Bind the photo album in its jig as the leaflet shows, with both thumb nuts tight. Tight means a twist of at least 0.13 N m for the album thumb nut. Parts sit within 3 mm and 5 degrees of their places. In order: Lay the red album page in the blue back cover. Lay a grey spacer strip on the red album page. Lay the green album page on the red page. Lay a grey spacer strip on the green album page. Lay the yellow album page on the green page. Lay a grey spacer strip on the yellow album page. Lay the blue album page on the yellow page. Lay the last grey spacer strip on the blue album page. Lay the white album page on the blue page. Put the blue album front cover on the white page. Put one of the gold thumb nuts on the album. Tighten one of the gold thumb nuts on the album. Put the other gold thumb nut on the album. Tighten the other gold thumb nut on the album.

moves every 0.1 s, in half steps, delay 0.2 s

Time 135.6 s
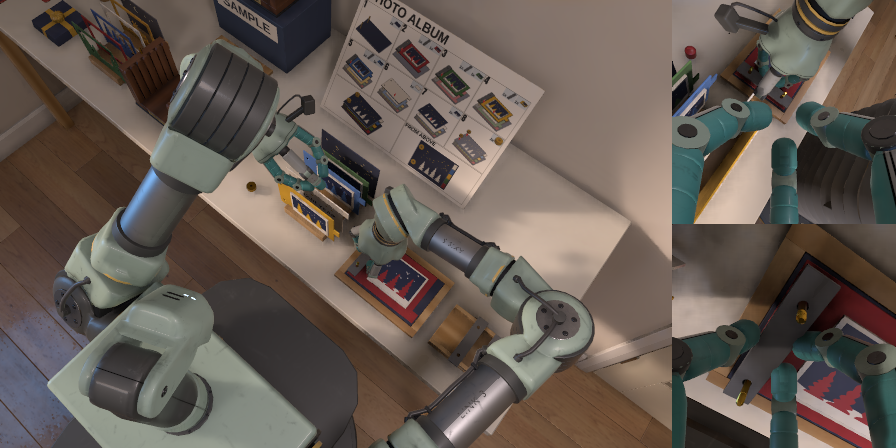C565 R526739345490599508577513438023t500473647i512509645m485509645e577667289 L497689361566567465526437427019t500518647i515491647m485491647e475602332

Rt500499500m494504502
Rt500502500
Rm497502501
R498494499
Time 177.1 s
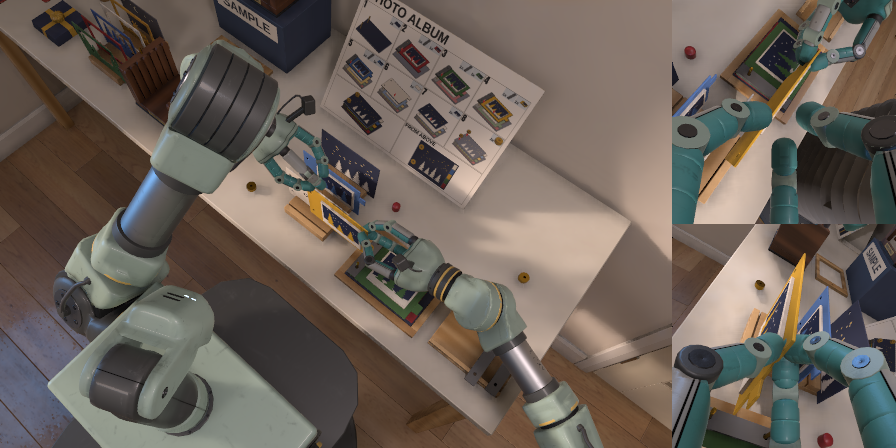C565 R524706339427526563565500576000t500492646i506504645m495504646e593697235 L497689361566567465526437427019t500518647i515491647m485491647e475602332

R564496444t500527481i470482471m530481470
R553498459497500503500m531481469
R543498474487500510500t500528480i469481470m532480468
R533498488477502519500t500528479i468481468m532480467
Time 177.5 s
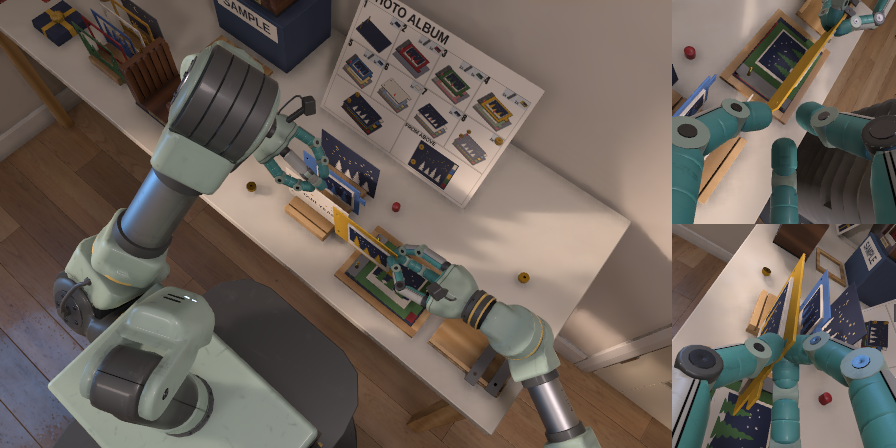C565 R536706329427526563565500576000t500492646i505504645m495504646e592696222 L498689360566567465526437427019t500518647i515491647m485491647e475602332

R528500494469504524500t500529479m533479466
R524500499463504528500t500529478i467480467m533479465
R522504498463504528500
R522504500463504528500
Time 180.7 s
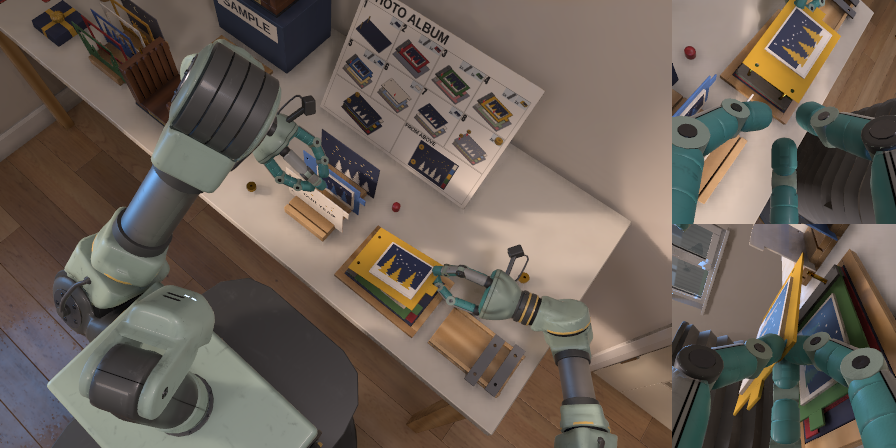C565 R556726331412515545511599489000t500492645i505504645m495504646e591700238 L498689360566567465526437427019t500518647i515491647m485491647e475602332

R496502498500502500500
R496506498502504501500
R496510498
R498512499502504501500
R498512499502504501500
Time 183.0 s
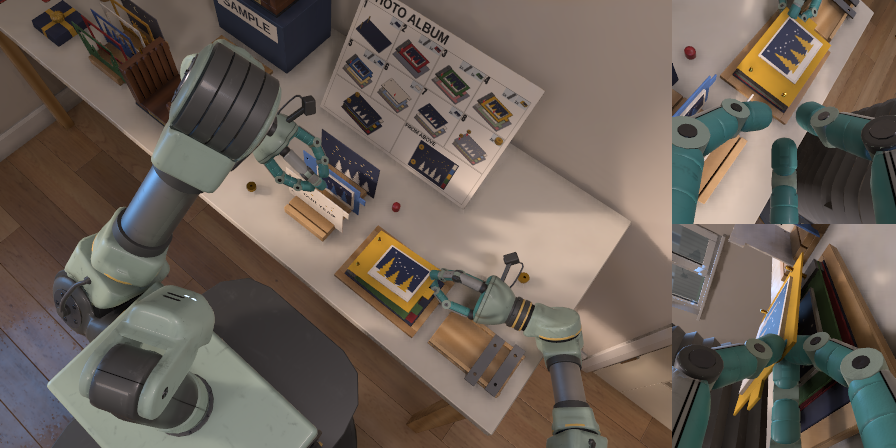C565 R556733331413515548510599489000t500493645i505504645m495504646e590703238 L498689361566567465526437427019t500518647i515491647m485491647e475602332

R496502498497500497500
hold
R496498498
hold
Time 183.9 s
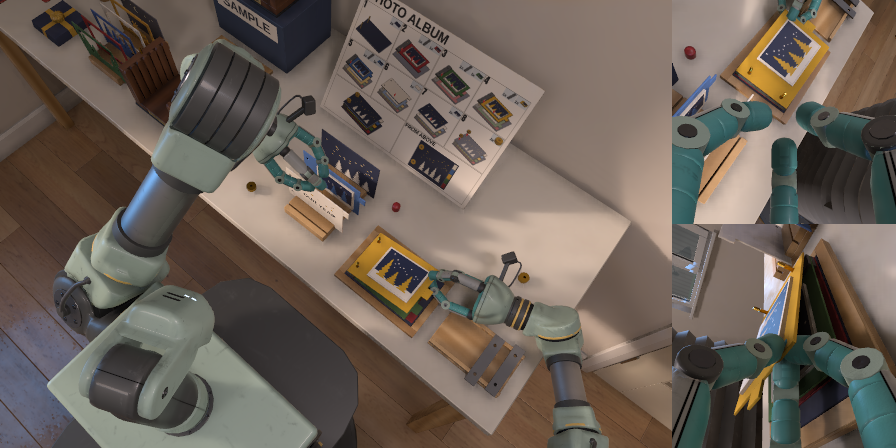C565 R556734331414518547513598487000t500491646i506505646m495505646e590703238 L498689361566567465526437427019t500518647i515491647m485491647e475602332

Rt500498499i503501499m498501499
Rt500493500i506503500m493504500
Rt500491500i507503501m492503500
Rt500494500
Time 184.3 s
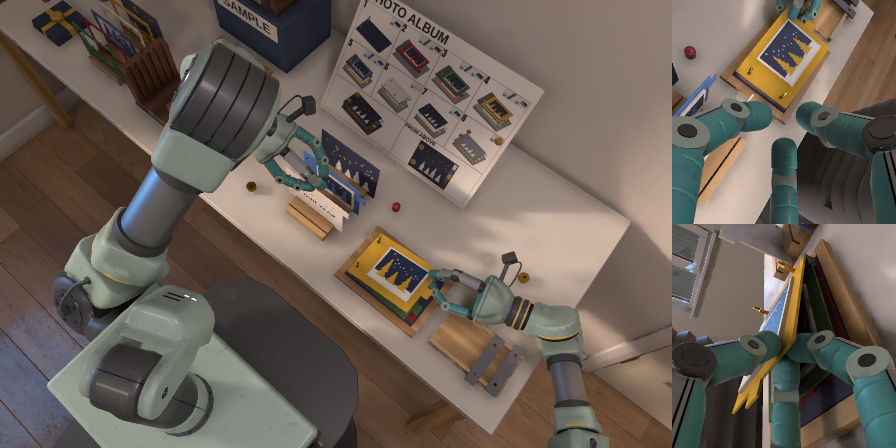C565 R556734331414518547513598487007t500487646i509507645m492507646e590703238 L498689361566567465526437427019t500518647i515491647m485491647e475602332

Ri504501501
Rt500501500
R498498499499500497500i502500500m499500500
R501500498494500493500t500500501
R505502493489500489500
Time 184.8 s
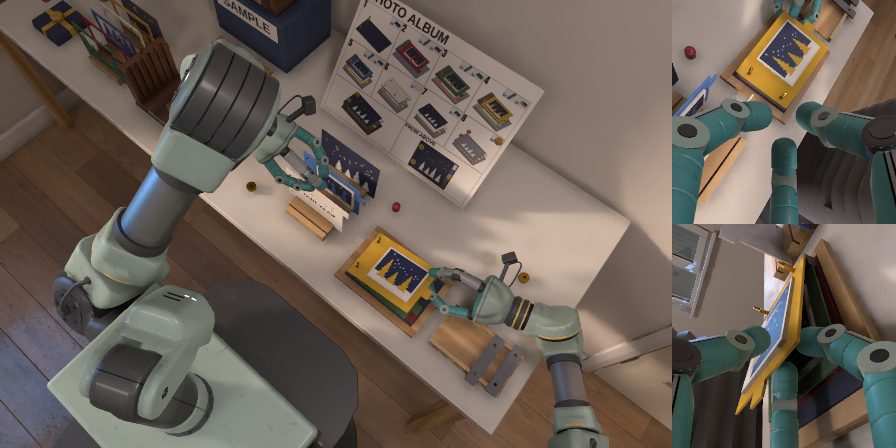C565 R556734331414518547513598487019t500482646i515509647m485509646e590703238 L498689361566567465526437427019t500518647i515491647m485491647e475602332

R508504490486500486500
R512502486486500481500e512464496
R516502483484500481500
R522496479484500481500
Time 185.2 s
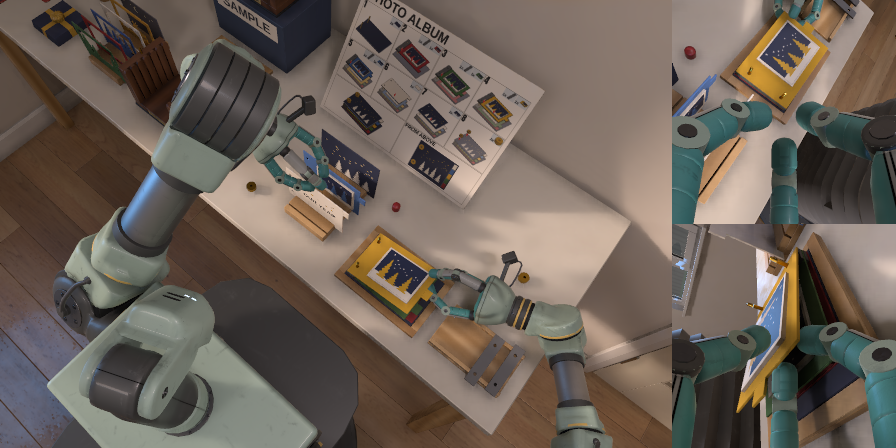C565 R557735330415525546519597481020t500481647i516509646m485510646e592699237 L498689361566567465526437427019t500518647i515491647m485491647e475602332

R527492476484500481500
R524490478487500484500
R515492485491500490500
hold
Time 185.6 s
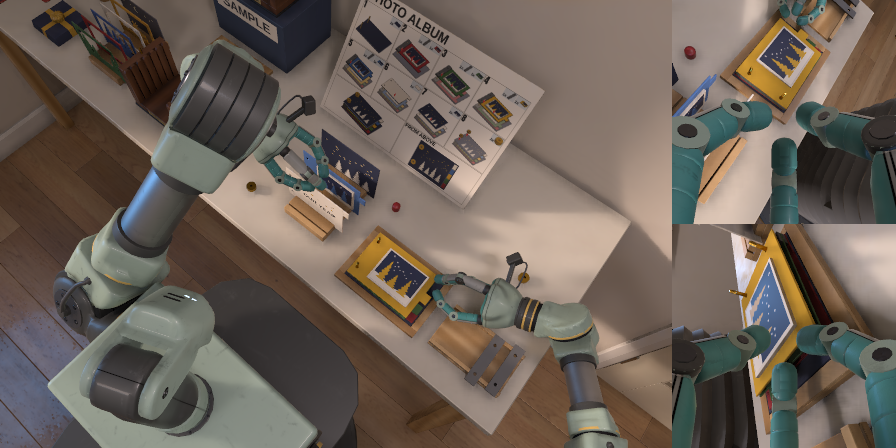C565 R561736327418538543529592473020t500481647i516509646m485509646e594693235 L498689361566567465526437427019t500518647i515491647m485491647e475602332

hold
hold
R504488491492502488500t500496500i504502500m496502500
R508480481486502477500t500490500i509505500m491505500
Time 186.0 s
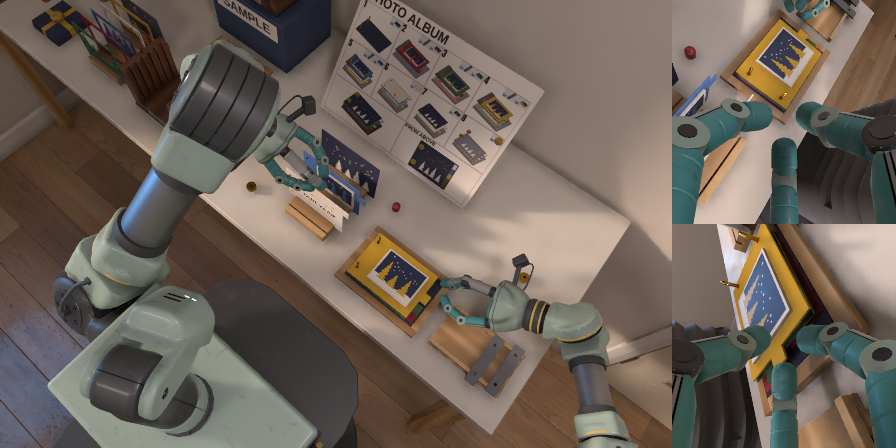C565 R562735326420542542531590471020t500481647i516509646m485509646e594692234 L498689361566567465526437427019t500518647i515491647m485491647e475602332

R513472473481504468500
R515474467479504466500
R519476465480504464500
R520480463480504464500i501501500
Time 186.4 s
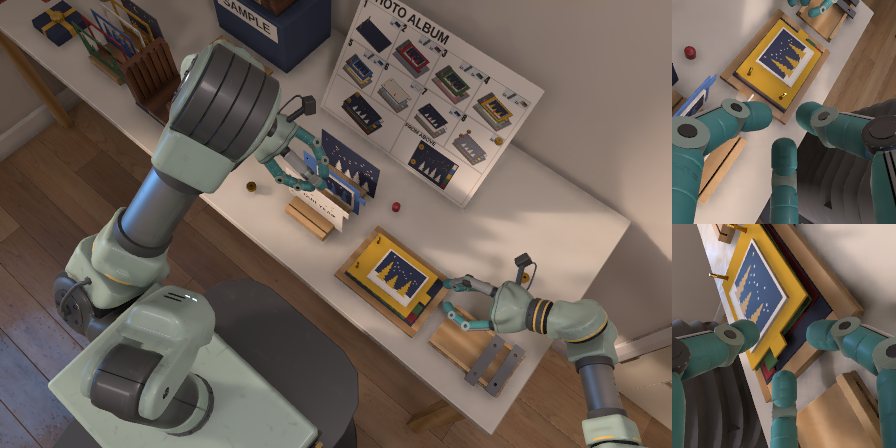C565 R565733322427556539543582462039t500472647i524513646m477514646e595684231 L498689360566567465526437427019t500518647i515491647m485491647e475602332

R519482460480504464500m499500500
R519486458478504465500
R520486456478502465500
R520488456478502465500
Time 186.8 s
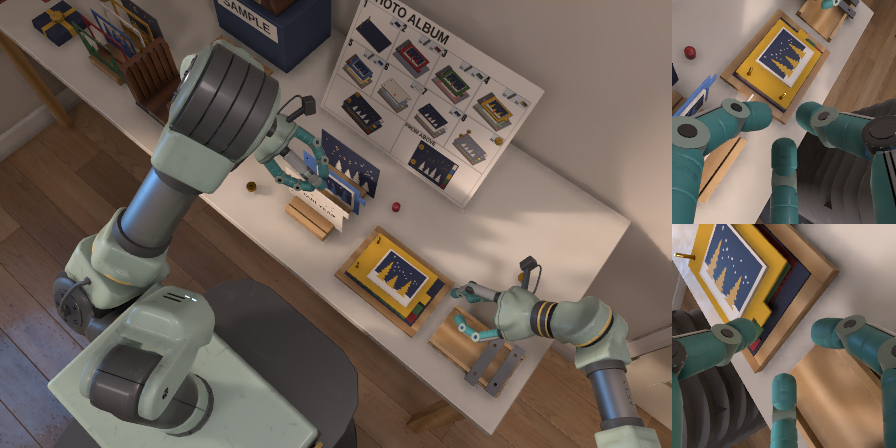C565 R569731315441573534557567453041t500471647i525514646m475514646e596675226 L498689361566567465526437427019t500518647i515491647m485491647e475602332

R519492454478502465500
R519494454478504465500e497454490
R516496455478504465500
R516496457479504466500
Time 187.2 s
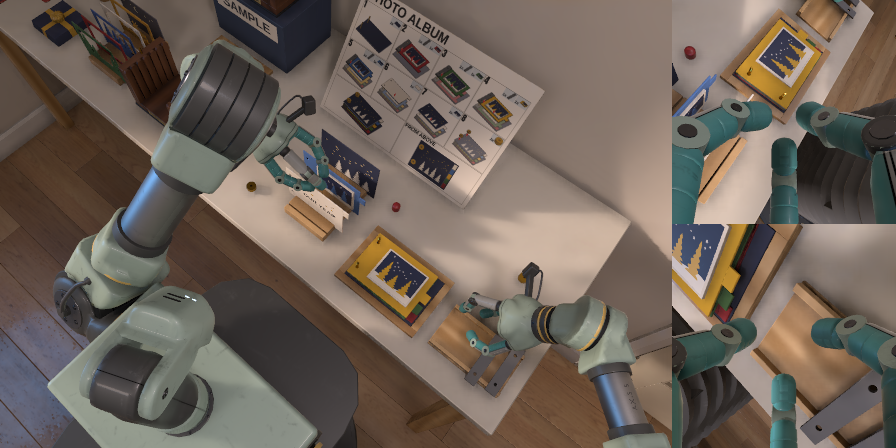C565 R573730308457587524567549444041t500471647i525514646m475514646e596668224 L498689361566567465526437427019t500518647i515491647m485491647e475602332

R515498459479504466500
R514502460478502465500
R513504464478502465500
R510506470478502465500
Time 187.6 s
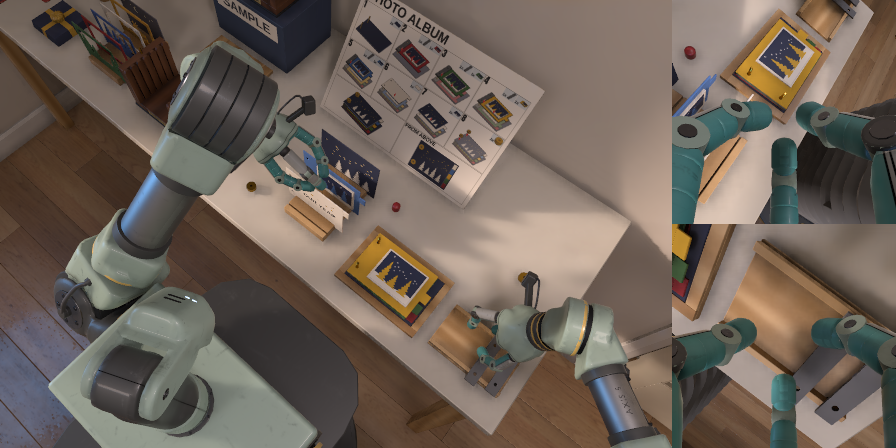C565 R576731301475596515573528438041t500471647i525514646m475514646e595663223 L498689360566567465526437427019t500518647i515491647m485491647e475602331

R508506475479504466500
R508508480481504466500
R507510483
R505512487493500486500
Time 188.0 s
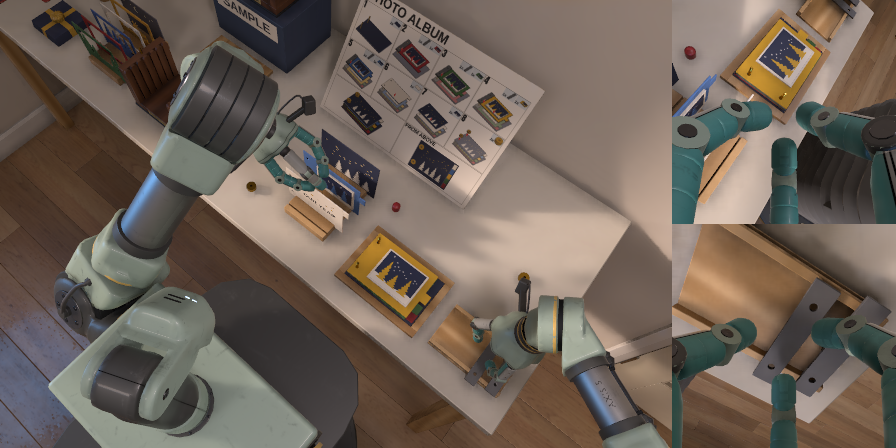C565 R579732296494600503576506435041t500471647i525514646m475514646e595658226 L498689361566567465526437427019t500518647i515491647m485491647e475602331

R502508490
hold
hold
hold
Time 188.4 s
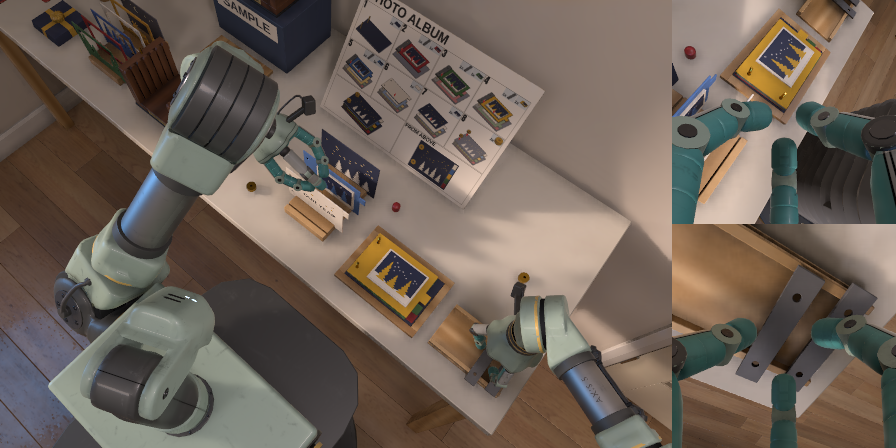C565 R580734294500600500576500435041t500471647i525514646m475514646e595658227 L498689360566567465526437427019t500518647i515491647m485491647e475602331

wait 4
R497496501
hold
hold
R497500501
R497504501
R497510501
R497512501
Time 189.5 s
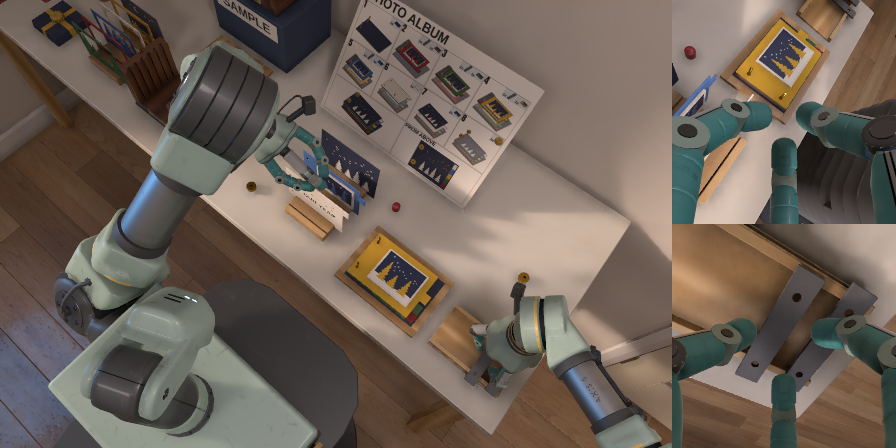C565 R580735294500600500576500435041t500471647i525514646m475514646e595658227 L498689361566567465526437427019t500518647i515491647m485491647e475602331

R497512501
R497512501
R496512498
R496512498
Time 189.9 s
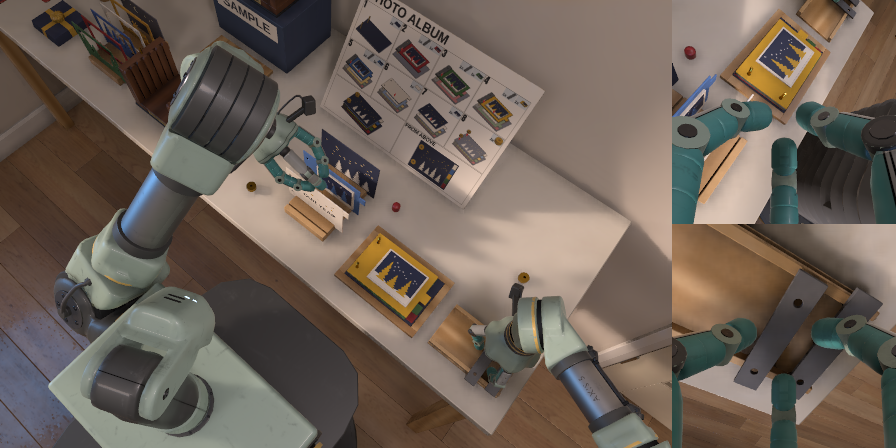C565 R580737294500600500576500435041t500471647i525514646m475514646e595659228 L498689361566567465526437427019t500518647i515491647m485491647e475602331

R496512498
R497512501
R497512501
R495512502
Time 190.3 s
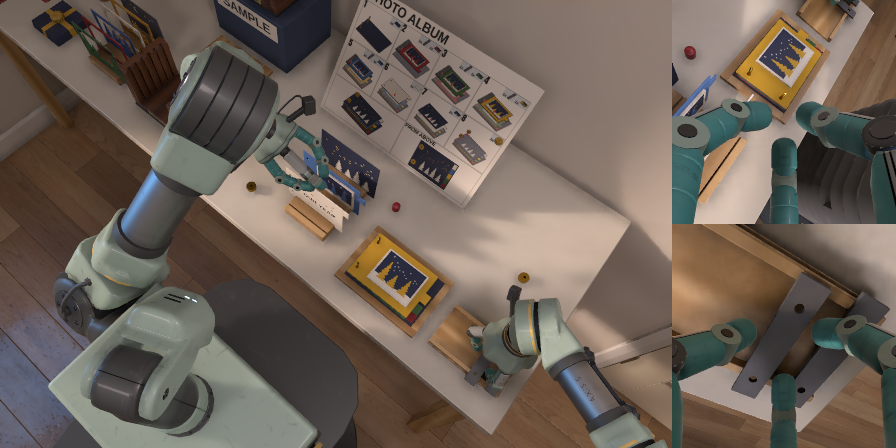C565 R580739294500600500576500435041t500471647i525514646m475514646e595661228 L498689360566567465526437427019t500518647i515491647m485491647e475602331

R496510500
R496506500
hold
hold
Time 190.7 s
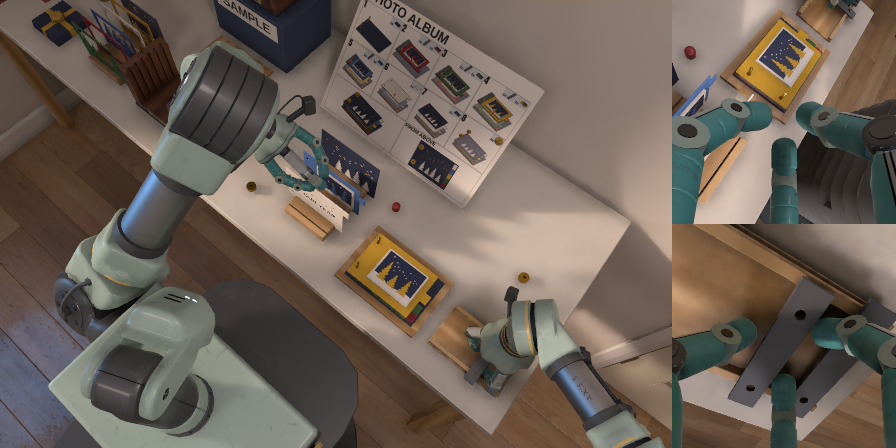C565 R580742295500600500576500435041t500471647i525514646m475514646e595662229 L498689361566567465526437427019t500518647i515491647m485491647e475602331

hold
Rt500506500i496498500m504498500
hold
Rt500506500i496498500
Rt500506500i496497500m504498500
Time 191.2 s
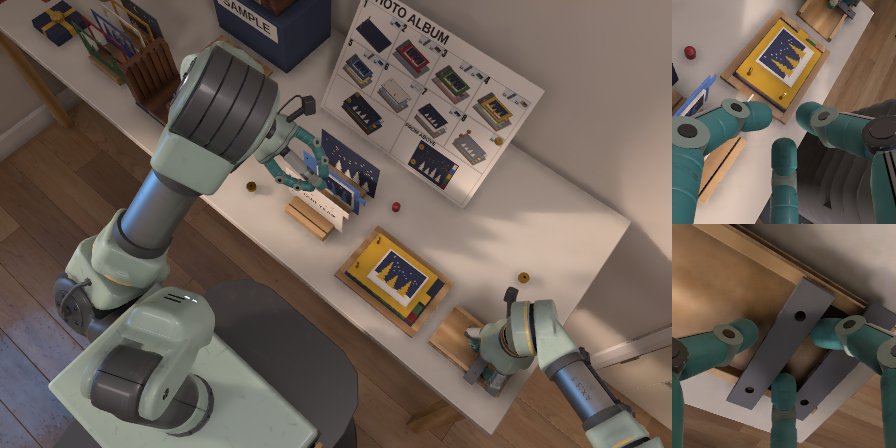C565 R580742295500600500576500435035t500476647i522513647m477513646e595662229 L498689361566567465526437427019t500518647i515491647m485491647e475602331

Rt500501500i496497500m504498500
Ri496497500m499500500
Rt500504498i498498499m502498499
Rt500510497i494496497m506495497
Rt500513495i489493494m512492494
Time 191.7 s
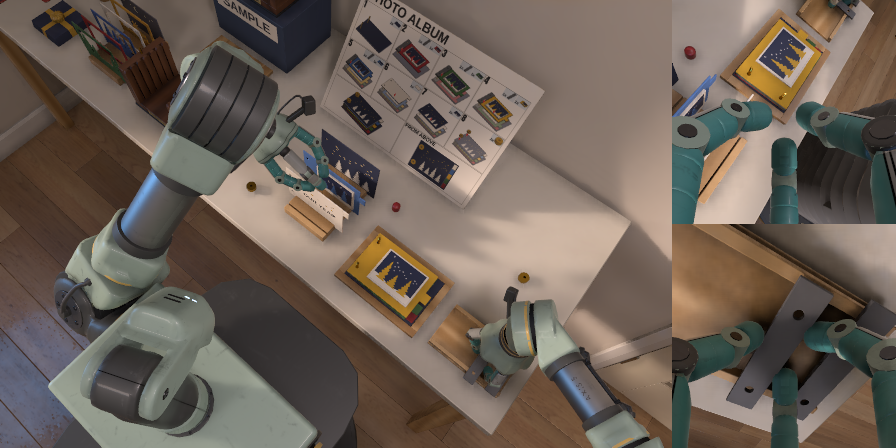C565 R580742295500600500576500435031t500477647i519512647m479513647e595662229 L498689361566567465526437427019t500518647i515491647m485491647e475602331

Rt500514494i487491493m513491493
Ri489490494m511491495
Ri495491497m504493498
Ri499493498m501494499
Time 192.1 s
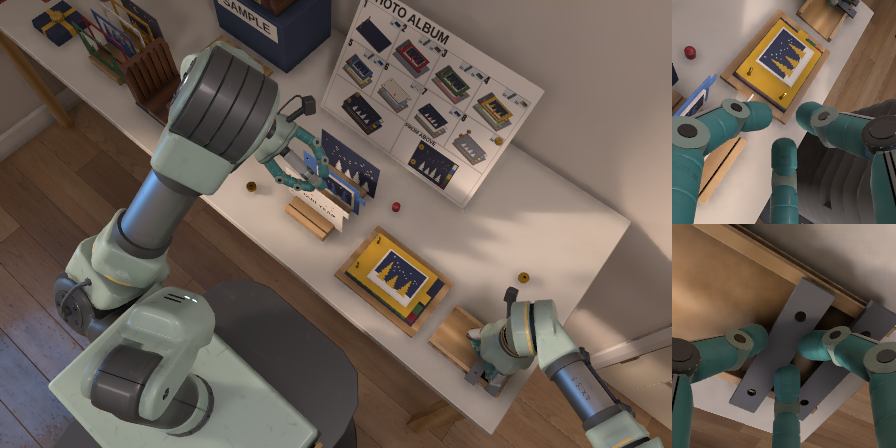C565 R580742295500600500576500435018t500480646i511510643m488510643e595662229 L498689361566567465526437427019t500518647i515491647m485491647e475602331

R497490501
R497482501i499492498m501492498
R497468501
R496458500
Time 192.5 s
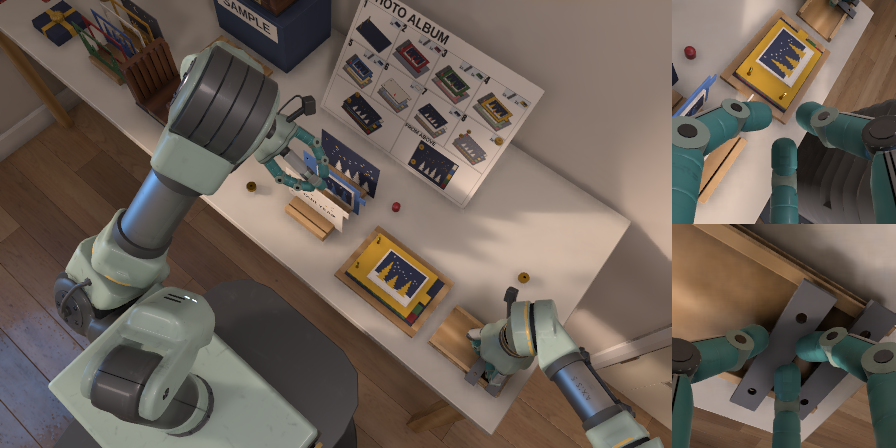C565 R580741295500600500576500435018t500480646i512510644m488510644e595662229 L498689361566567465526437427019t500518647i515491647m485491647e475602331

R486450507i499491498m501492498
R472446521
R460454533
R453468541499502502500i500491498m500492499
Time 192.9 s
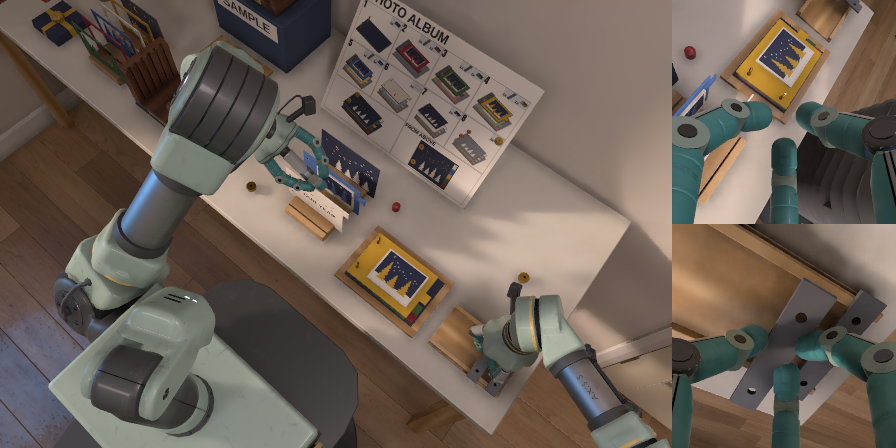C565 R578734296500600500576500435018t500480646i513509644m487509644e595658229 L498689360566567465526437427019t500518647i515491647m485491647e475602331

R449482546
R447490550
R445492551501500503500
R445494551t500513494i501491498m499492498
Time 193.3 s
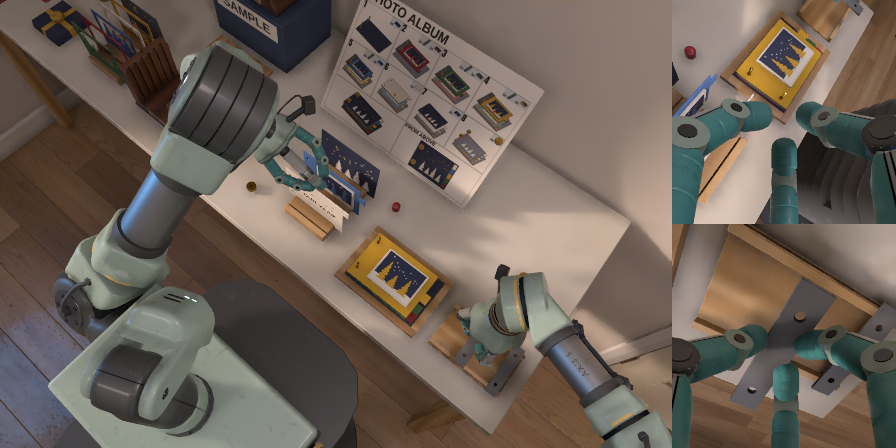C565 R571730303500600500575500434019t500479647i513509644m487509644e594656238 L498689361566567465526437427019t500518647i515491647m485491647e475602331

R442494552501500503500
R441496554501500503500
R440494556501500503500
R441496554501500503500
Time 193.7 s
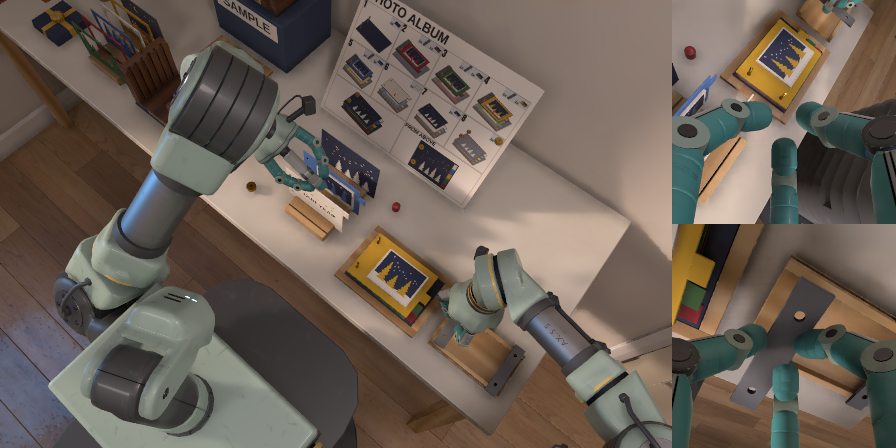C565 R562730312498600500575501434019t500479647i514508644m487509644e593656250 L498689361566567465526437427019t500518647i515491647m485491647e475602331

R440496556501500503500
R439496555501500503500e475498576
R438496557
R435496558501502503500
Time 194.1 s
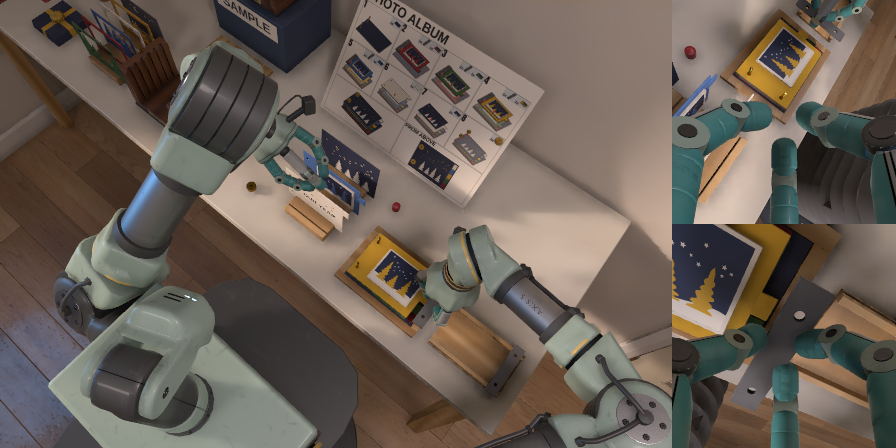C565 R553729321497600500575503434019t500479647i514508644m487509644e590656261 L498689361566567465526437427019t500518647i515491647m485491647e475602331

R435496560
R435496560501500503500
R435496560501500503500
R432496561501500503500
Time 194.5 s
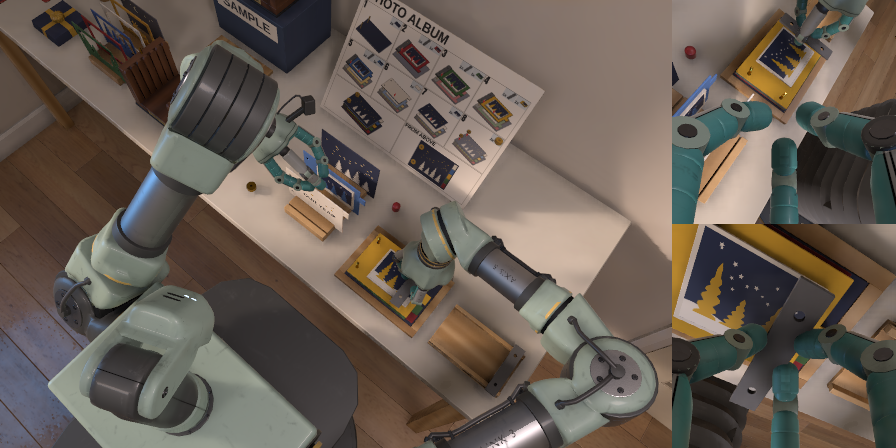C565 R542729330496600501575504434019t500479647i514508644m487509644e585656274 L497689361566567465526437427019t500518647i515491647m485491647e475602331

R430498564501500503500
R428502566501500503500
R438508557t500514494i500492499m498492499
R453510541
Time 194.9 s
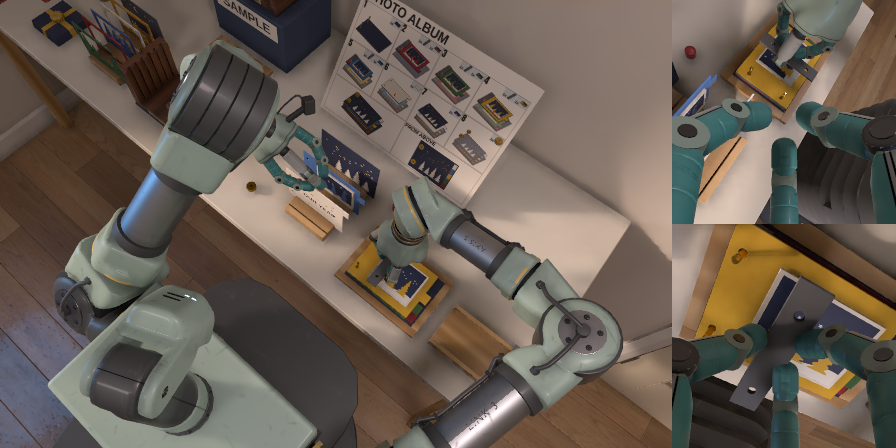C565 R531729341494600501575505434019t500479647i514508644m487509644e577657286 L497689361566567465526437427019t500518647i515491647m485491647e475602331

R472508525
hold
hold
hold
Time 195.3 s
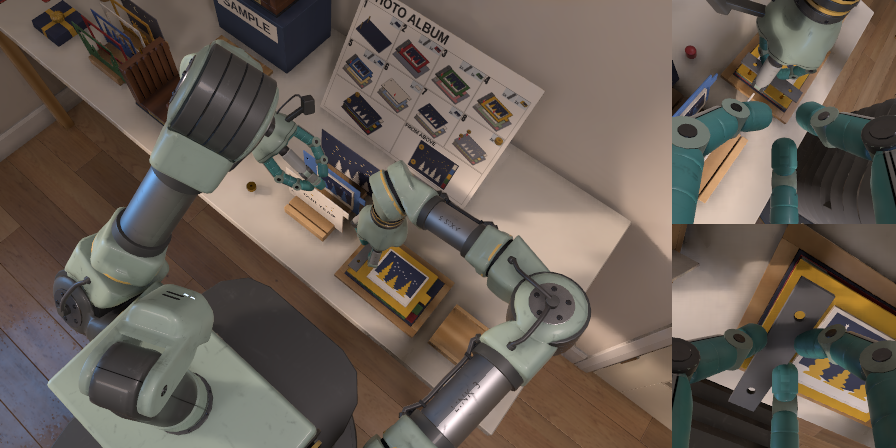C565 R525731347494600501575505434019t500479647i514508645m487509644e573659293 L497689361566567465526437427019t500518647i515491647m485491647e475602331

hold
hold
hold
R500498496
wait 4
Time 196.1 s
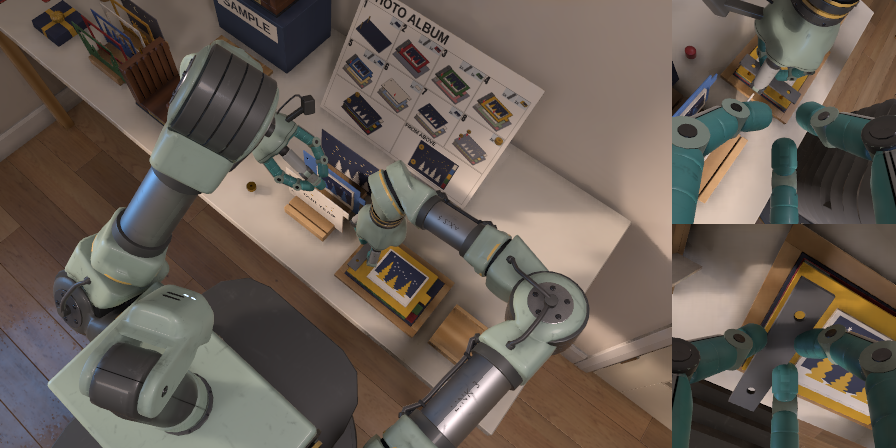C565 R525731347494600501575505434019t500479647i514508645m487509644e573659292 L497689361566567465526437427019t500518647i515491647m485491647e475602331

R501498498502500501500
R501500498504500502500
R501502498507500505500
R501504498508502506500
R503502499508502506500
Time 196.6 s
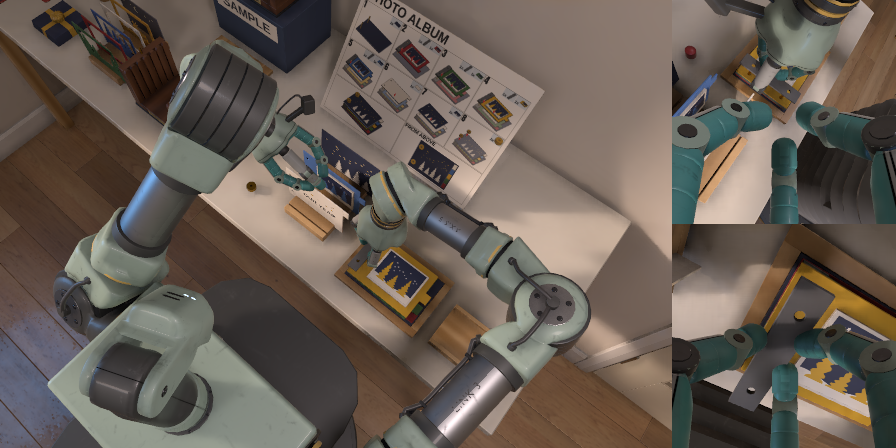C565 R526731347493600503575507434019t500479647i514508645m487509644e574659292 L497689361566567465526437427019t500518647i515491647m485491647e475602331

R503502499509502504500
R501500498
hold
hold
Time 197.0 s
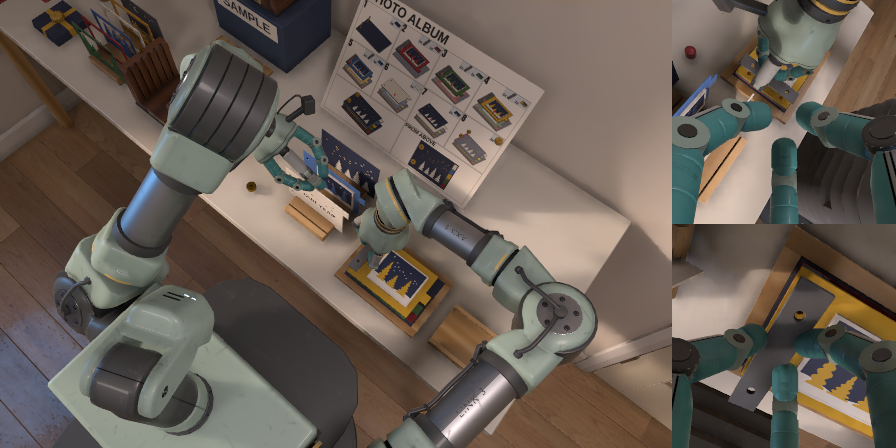C565 R526732347490599507574512434019t500479647i514508645m487509644e576661289 L497689361566567465526437427019t500518647i515491647m485491647e475602331

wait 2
R499500497500498500500
R497504497
R497506497
R497506497
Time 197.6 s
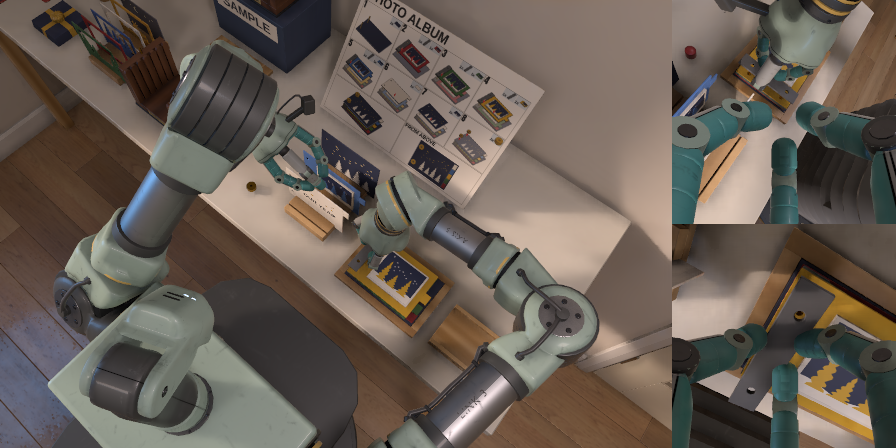C565 R526733347490599508574513434019t500479647i514508645m487509644e576662289 L497689361566567465526437427019t500518647i515491647m485491647e475602331

R499506497
R499508497
R499510497
R498510499
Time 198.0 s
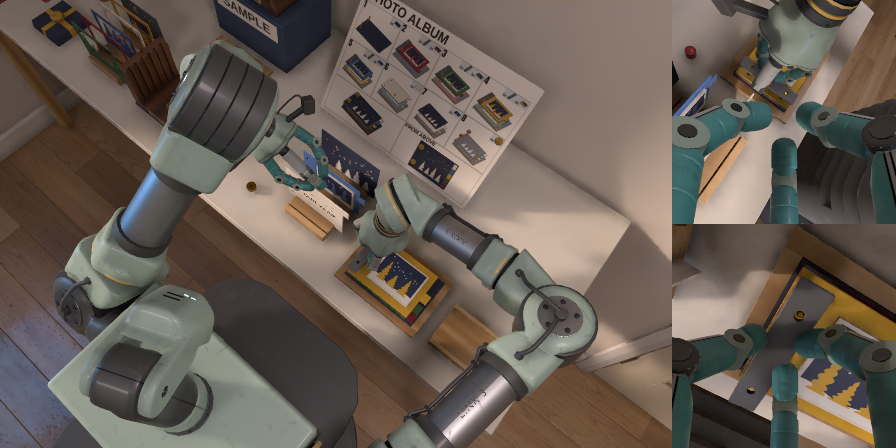C565 R526734347490599508574513434019t500479647i514508645m487509644e576663289 L497689361566567465526437427019t500518647i515491647m485491647e475602331

R498510499
R500508500
hold
hold
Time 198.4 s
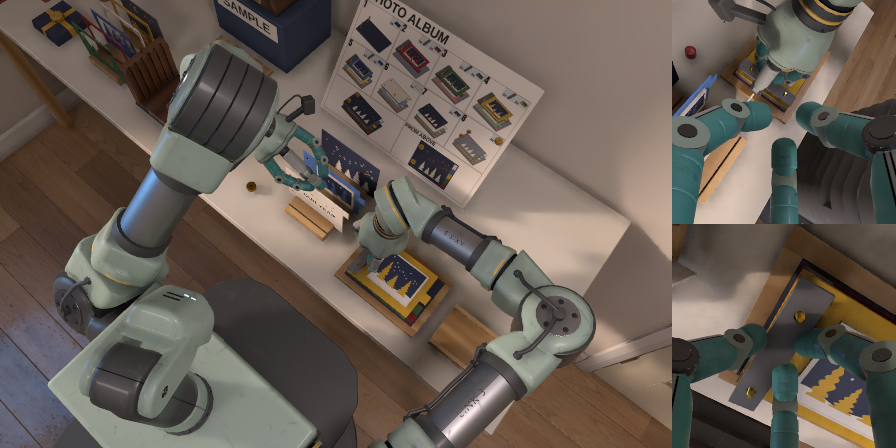C565 R526736347490599508574512434019t500479647i514508645m487509644e576664289 L497689361566567465526437427019t500518647i515491647m485491647e475602331

R499498497
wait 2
Rt500508497i500496499m499497500
Rt500501500i499500500m501500500
Rt500498500i501501500m499501500
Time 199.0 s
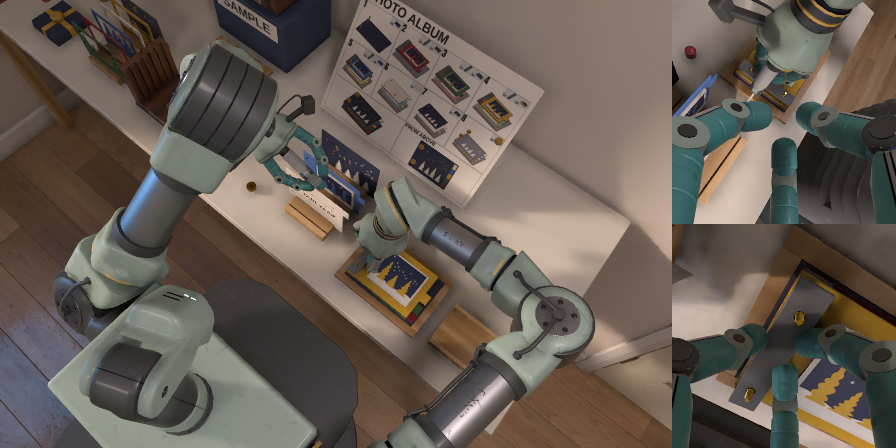C565 R526736347490599508574513434019t500479647i513509645m487509644e576664289 L497689361566567465526437427019t500518647i515491647m485491647e475602331

Rt500497500i503501500m497501500
Rt500497499i505501500m495501500
Rt500495500i508503501m492503501
Ri508503501m493503501
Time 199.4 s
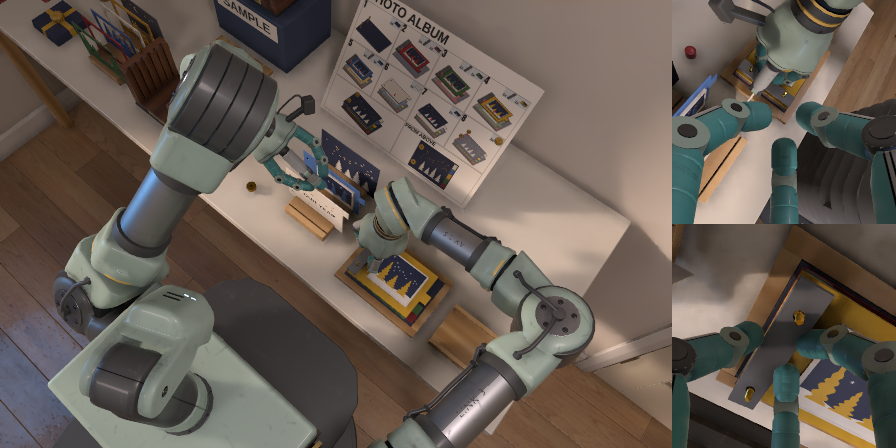C565 R526736347490599508574513434025t500475647i515510645m485510644e576664289 L497689361566567465526437427019t500518647i515491647m485491647e475602331

Ri506503501m494503502
Rt500499500i504502501
Rm497501501
R498490499
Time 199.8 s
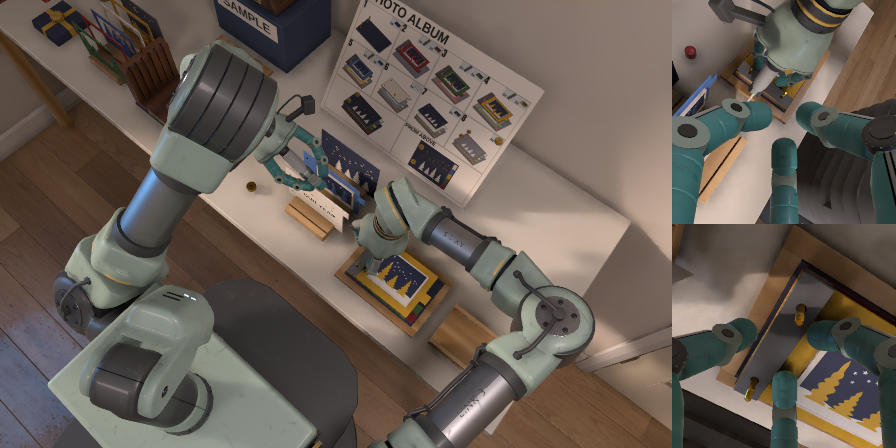C565 R526736347490599508574513434038t500472647i523513646m477514646e576664289 L497689361566567465526437427019t500518647i515491647m485491647e475602331

R499480497
R499468497
R501460498
R501464498
R499476497
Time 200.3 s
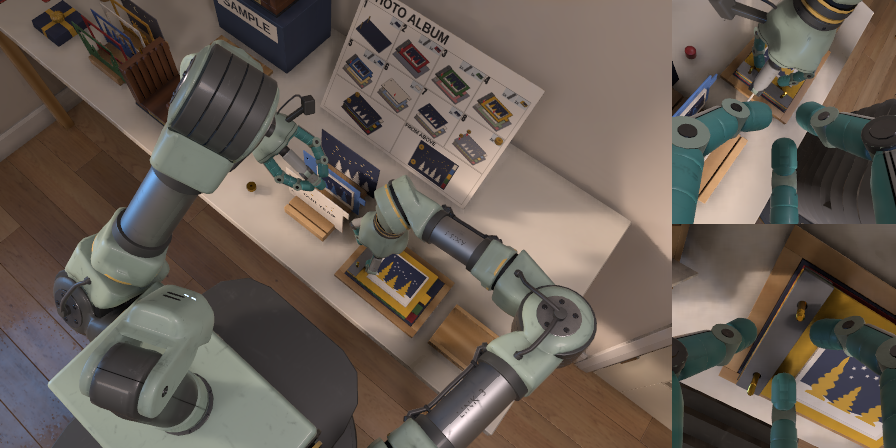C565 R526734347490599508574513434040t500472647i524514646m476514646e576662289 L497689361566567465526437427019t500518647i515491647m485491647e475602331

R499488497
hold
hold
hold
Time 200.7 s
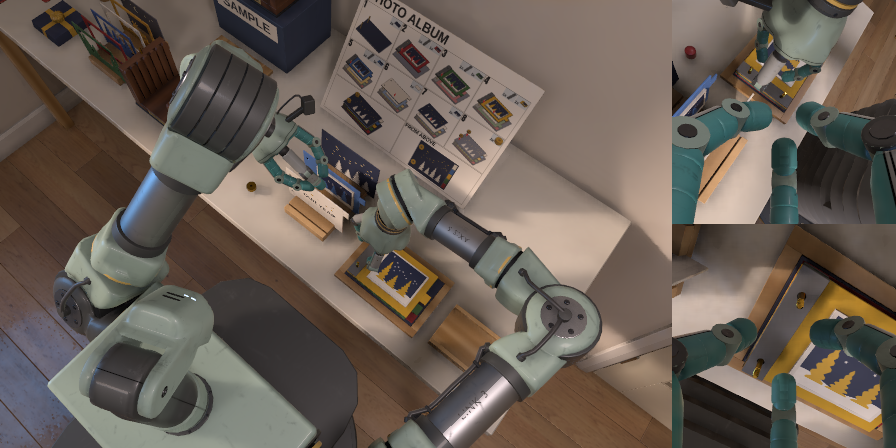C565 R526730346490599508574513434040t500472647i524514646m476514646e576660289 L497689361566567465526437427019t500518647i515491647m485491647e475602331

R502486496511490500500t500503499i498499499m502499499
R502476494522480498500t500507498i494496498m507496498
R507468494532472500500t500501500i499500500m501500500
R507468492535470499500t500503499i496498499m504498499
R509472495535468499500t500501501i500500501m500500501
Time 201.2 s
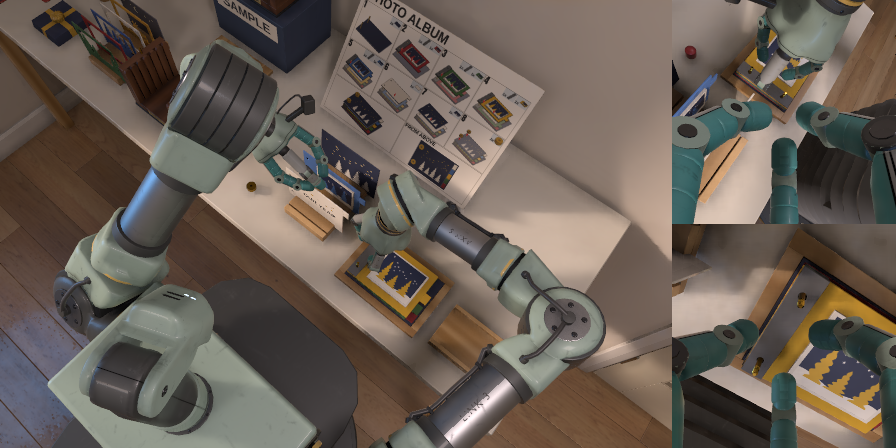C565 R526728346490599514578517440032t500476646i521512645m479512645e579659285 L497689361566567465526437427019t500518647i515491647m485491647e475602331

R510474497535468499500t500504500i498499501m502499501
R508476501535468499500t500503501i498499501m502499501
R510478502535468499500t500504501i497498501m503498501
R509480504537468500500t500504500i496498500m504498500
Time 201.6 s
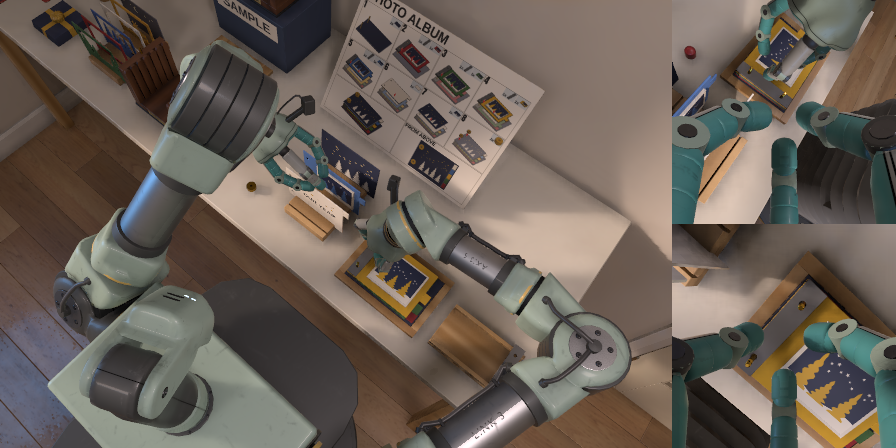C565 R528723347486594531587526459029t500478646i520512646m480512646e584660276 L497689361566567465526437427019t500518647i515491647m485491647e475602331

R509482504537468500500t500505500i496497500m504497500
R510486506537470500500t500505500i495497500m505497500
R510488508535470499500t500502499i498499499m502499499
R509490510535470499500t500506498i493496497m507496497
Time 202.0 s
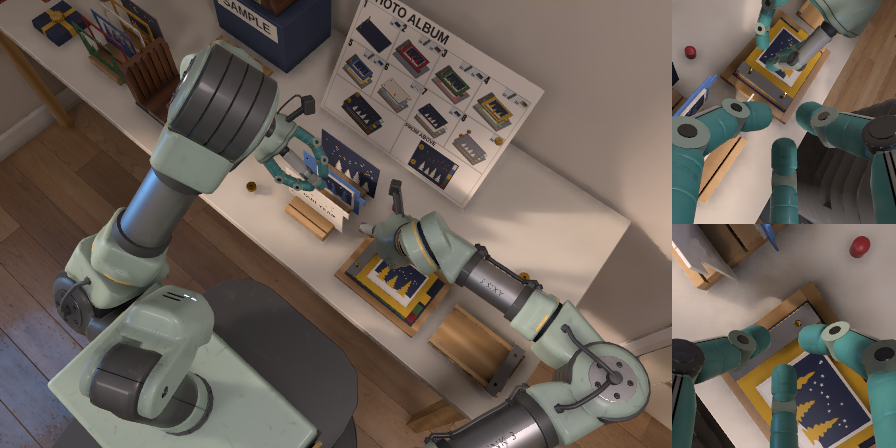C565 R529720348479586546593532481020t500483647i516509647m484509647e589664268 L497689361566567465526437427019t500518647i515491647m485491647e475602331

R508492512535468499500t500501500i499499500m502499500
R507494514537468500500
R507496514537468500500t500498501
R507498516537468500500
